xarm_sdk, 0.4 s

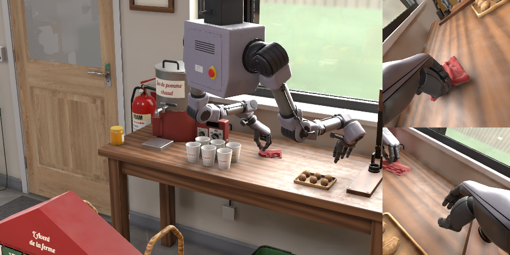R 576 -93 882, -7 28 -96, 75 65 13, 32, tips 15 23 124, 23 70 125, 5 70 125, -13 70 121, -33 71 109. L 477 294 832, 0 1 -100, -73 69 1, 0, tips 15 -43 122, 21 -56 125, 5 -54 123, -11 -40 60, -27 -38 55. Base. Camera -1339 -1726 1850, 54 78 -32, 82 -57 -1
right.set_servo_cartesian([576.5, -93.2, 882.2, 172.0, -14.8, 133.3])
right.set_gripper_position(281)
right.move_thumb(14.9, 23.5, 124.0)
right.move_index(22.5, 70.0, 125.4)
right.move_middle(5.0, 70.4, 125.2)
right.move_ring(-12.9, 70.5, 121.2)
right.move_little(-33.1, 70.9, 109.5)
left.set_servo_cartesian([477.3, 294.0, 831.9, 179.6, 0.8, -133.3])
left.set_gripper_position(0)
left.move_thumb(15.3, -42.6, 122.1)
left.move_index(21.3, -56.4, 125.0)
left.move_middle(5.0, -54.2, 122.8)
left.move_ring(-11.5, -40.2, 59.8)
left.move_little(-27.2, -37.7, 54.8)
base.move(0.0, 0.0, 0.0)

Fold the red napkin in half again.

right.set_servo_cartesian([576.4, -92.6, 882.1, 172.0, -14.8, 133.2])
right.set_gripper_position(282)
right.move_thumb(15.0, 24.1, 124.1)
right.move_index(22.1, 70.0, 125.3)
right.move_middle(5.0, 69.8, 125.3)
right.move_ring(-12.5, 70.4, 121.2)
right.move_little(-33.1, 70.8, 109.5)
left.set_servo_cartesian([452.0, 320.0, 889.7, 178.5, -0.9, -135.1])
left.move_thumb(19.3, -72.6, 106.1)
left.move_index(19.3, -38.3, 116.7)
left.move_middle(5.0, -40.0, 116.0)
left.move_ring(-11.5, -41.3, 56.8)
left.move_little(-27.2, -38.9, 51.6)
base.move(0.0, 0.1, 0.0)
